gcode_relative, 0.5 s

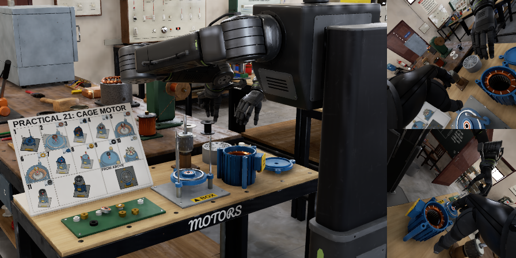R 505 -191 953, -3 25 -97, -39 89 24, 81, tips 13 -10 103, 18 89 104, 3 90 105, -10 90 102, -24 88 86. L 477 -7 1009, 8 -4 -100, -94 32 -9, 40, tips 13 -13 105, 19 -66 105, 5 -66 105, -8 -34 55, -18 -33 50. Base. Camera -808 934 1412, 80 -54 -27, -56 -83 -1

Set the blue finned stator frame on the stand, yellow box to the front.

T1 G91 G1 X-1.4 Y-2.4 Z-0.3 A-0.6 B-0.4 C0.5 S80.6
T2 G91 G1 X0.1 Y-2.0 Z0.4 A0.5 B-0.2 C-0.4 S40.0
